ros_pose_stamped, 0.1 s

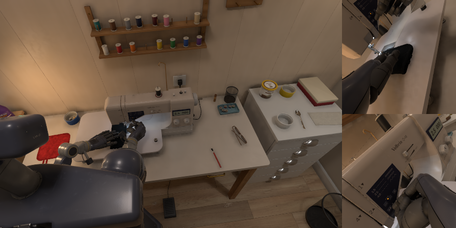R 498 -181 912, 90 36 -24, 37 -93 0, 0, tips 21 44 80, 18 45 124, 6 43 74, -10 40 66, -22 38 60. L 418 -6 796, 17 -11 -98, -64 74 -19, 29, tips 56 -104 74, 27 -144 96, 4 -151 104, -18 -145 98, -40 -123 85. Base. Camera -173 -343 1749, 64 -5 -77, -12 -99 -4
right_pose: {position: {x: 0.4980, y: -0.1807, z: 0.9125}, orientation: {x: -0.773, y: -0.149, z: -0.606, w: 0.115}}
right_gripper: {position: 0.0000}
right_thumb: {thumb_x: 0.0210, thumb_y: 0.0438, thumb_z: 0.0803}
right_index: {index_x: 0.0176, index_y: 0.0451, index_z: 0.1236}
right_middle: {middle_x: 0.0060, middle_y: 0.0434, middle_z: 0.0743}
right_ring: {ring_x: -0.0098, ring_y: 0.0401, ring_z: 0.0663}
right_little: {little_x: -0.0219, little_y: 0.0384, little_z: 0.0598}
left_pose: {position: {x: 0.4182, y: -0.0057, z: 0.7959}, orientation: {x: -0.350, y: 0.931, z: -0.080, w: 0.062}}
left_gripper: {position: 0.0286}
left_thumb: {thumb_x: 0.0557, thumb_y: -0.1040, thumb_z: 0.0742}
left_index: {index_x: 0.0266, index_y: -0.1441, index_z: 0.0961}
left_middle: {middle_x: 0.0037, middle_y: -0.1512, middle_z: 0.1040}
left_ring: {ring_x: -0.0175, ring_y: -0.1450, ring_z: 0.0976}
left_little: {little_x: -0.0397, little_y: -0.1226, little_z: 0.0852}
base: {forward: 0.0000, left: 0.0000, turn_left: 0.000}

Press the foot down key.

right_pose: {position: {x: 0.4984, y: -0.1805, z: 0.9124}, orientation: {x: -0.773, y: -0.149, z: -0.606, w: 0.115}}
right_thumb: {thumb_x: 0.0215, thumb_y: 0.0444, thumb_z: 0.0797}
right_index: {index_x: 0.0167, index_y: 0.0491, index_z: 0.1246}
right_middle: {middle_x: 0.0061, middle_y: 0.0434, middle_z: 0.0742}
right_ring: {ring_x: -0.0095, ring_y: 0.0398, ring_z: 0.0668}
right_little: {little_x: -0.0218, little_y: 0.0386, little_z: 0.0593}
left_pose: {position: {x: 0.4175, y: -0.0050, z: 0.7940}, orientation: {x: -0.351, y: 0.932, z: -0.073, w: 0.058}}
left_gripper: {position: 0.0262}
left_thumb: {thumb_x: 0.0558, thumb_y: -0.1042, thumb_z: 0.0743}
left_index: {index_x: 0.0266, index_y: -0.1440, index_z: 0.0963}
left_middle: {middle_x: 0.0037, middle_y: -0.1472, middle_z: 0.1090}
left_ring: {ring_x: -0.0177, ring_y: -0.1446, ring_z: 0.0979}
left_little: {little_x: -0.0397, little_y: -0.1225, little_z: 0.0853}
